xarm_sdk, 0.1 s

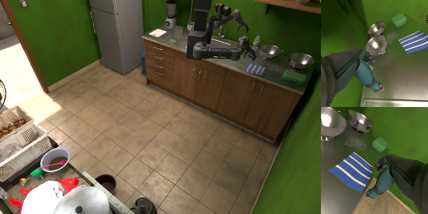R 544 123 380, 1 2 -100, 99 -17 0, 77, tips 15 0 124, 24 91 126, 6 94 125, -10 41 66. L 436 488 498, 0 0 -100, -100 2 0, 79, tips 15 1 124, 21 -92 126, 4 -94 125, -12 -94 122. Base. Camera 203 -2080 1575, -20 70 -69, 96 28 0
right.set_servo_cartesian([543.8, 122.7, 380.2, 179.8, -1.0, 80.1])
right.set_gripper_position(686)
right.move_thumb(15.3, -0.1, 124.4)
right.move_index(23.8, 90.5, 125.7)
right.move_middle(6.1, 94.2, 125.3)
right.move_ring(-10.2, 40.6, 66.3)
left.set_servo_cartesian([435.8, 488.4, 497.6, 179.9, 0.0, -91.1])
left.set_gripper_position(697)
left.move_thumb(15.2, 0.8, 124.5)
left.move_index(21.0, -91.9, 125.6)
left.move_middle(4.0, -94.0, 125.3)
left.move_ring(-12.5, -94.4, 121.6)
base.move(0.0, 0.0, 0.0)

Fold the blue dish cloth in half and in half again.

right.set_servo_cartesian([549.2, 120.9, 370.9, 179.8, -1.0, 80.1])
right.set_gripper_position(492)
right.move_thumb(15.3, 12.5, 124.4)
right.move_index(23.7, 79.5, 125.6)
right.move_middle(6.1, 82.1, 125.3)
right.move_ring(-10.0, 40.2, 66.6)
left.set_servo_cartesian([463.1, 453.7, 474.0, 180.1, 0.1, -94.2])
left.set_gripper_position(507)
left.move_thumb(15.2, -11.4, 124.5)
left.move_index(21.0, -81.1, 125.6)
left.move_middle(4.0, -81.9, 125.3)
left.move_ring(-12.5, -82.3, 121.6)
